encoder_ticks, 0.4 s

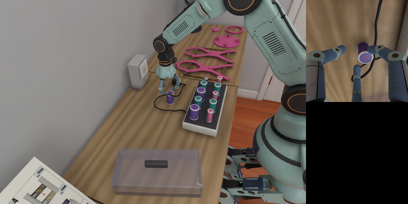R joints 9 24 98 3 47 -153, 478 -79 76, 0 0 -100, -79 62 0, 53, tips 0 -35 147, 30 17 146, -29 17 146. Torso joints 155. Base. Camera 193 627 716, 34 -64 -69, -92 -39 -9
2153,2317,3168,2079,2582,309,53,0,-35,147,30,17,146,-29,17,146,155,0,0,2048

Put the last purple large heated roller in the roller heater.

2142,2322,3214,2079,2531,288,57,0,-37,147,32,19,146,-32,19,146,155,0,0,2048
